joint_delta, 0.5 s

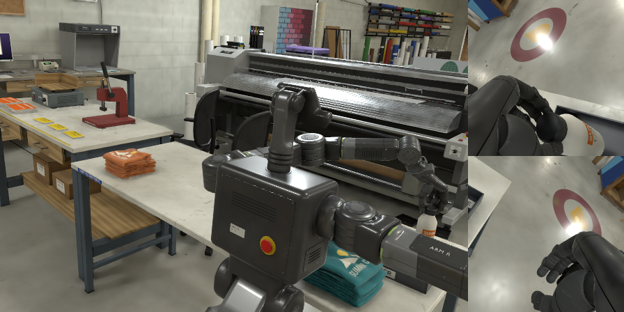R joints 101 98 -78 116 80 -75 28, 382 -484 233, 0 0 -100, 99 -17 0, 19, tips 15 30 124, 21 64 125, 4 64 126, -13 64 122, -28 66 109. L joints 103 -20 -85 46 80 -63 26, 525 -262 231, 0 0 -100, -73 69 0, 29, tips 15 -23 124, 21 -69 125, 4 -65 126, -13 -61 122, -27 -62 109. Torso joints 275. Base. Camera -839 -579 778, 72 62 -31, 67 -74 6

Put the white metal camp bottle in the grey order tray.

R498500498501499502501500t500500500i500500500m500500500r500500500l500500500 L467486483489476527505485t502475493i499519494m500506498r500500500l500499500 T501
